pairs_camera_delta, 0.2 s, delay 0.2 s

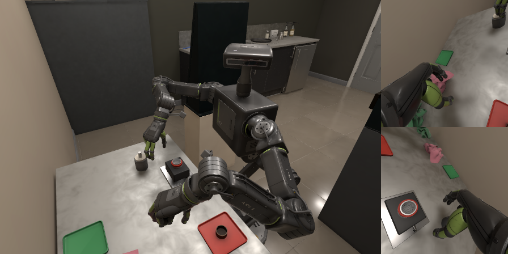R -147 109 932, 1 85 53, -51 47 -73, 78, tips 15 0 124, 23 93 125, 6 93 125, -10 40 66, -21 40 59. L -51 256 581, 1 85 53, 99 6 -12, 50, tips 16 -14 124, 24 -80 125, 6 -80 125, -10 -40 66, -22 -39 60. Base. Camera 1523, -1 -85 -53

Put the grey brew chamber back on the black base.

R: position x=-77 y=-10 z=+21 rotation rx=+0.2 ry=+7.0 rz=+4.5 grip=-1 thumb thumb_x=+0 thumb_y=+0 thumb_z=+0 index index_x=+0 index_y=+0 index_z=+0 middle middle_x=+0 middle_y=+0 middle_z=+0 ring ring_x=+0 ring_y=+0 ring_z=+0 little little_x=+0 little_y=+0 little_z=+0 | L: position x=+0 y=+0 z=+0 grip=+1 thumb thumb_x=+0 thumb_y=+0 thumb_z=+0 middle middle_x=+0 middle_y=+0 middle_z=+0 ring ring_x=+0 ring_y=+0 ring_z=+0 little little_x=+0 little_y=-1 little_z=-1 | base forward=+0 left=+0 turn_left=+0.0
